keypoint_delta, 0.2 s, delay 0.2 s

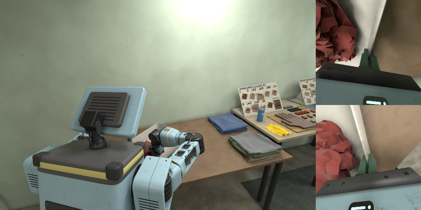R -81 813 877, -3 100 2, 74 3 -67, 5. L -321 815 1097, 2 100 -2, -74 3 67, 5. Base. Camera 906, -4 40 92, 100 9 0

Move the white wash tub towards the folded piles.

R545498531495500497493500509 L505499483507500492505499504 B500500500
